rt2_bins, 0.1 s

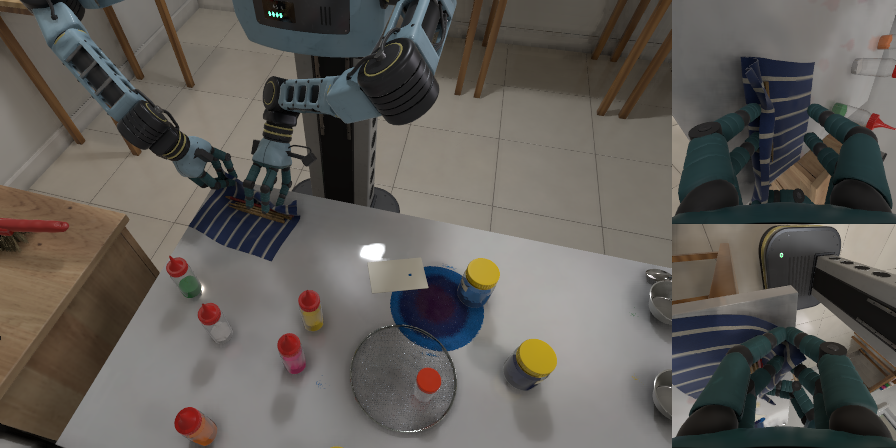R 327 -141 41, -32 34 -88, -94 0 34, 0, tips 19 -4 132, 19 7 133, -19 8 133, -19 -7 133. L 373 -21 48, 64 -6 -77, 76 -8 64, 47, tips 19 32 131, 19 -32 131, -19 -31 131, -19 31 131. Base. Camera 867 312 735, -56 -20 -80, -29 96 -4

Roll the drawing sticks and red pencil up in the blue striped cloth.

0 128 128 128 128 128 128 255 128 128 128 128 128 128 128 128 128 128 128 128 128 128 128 128 128 128 147 128 128 128 128 128 128 128 128 128 128 128 128 128 128 128
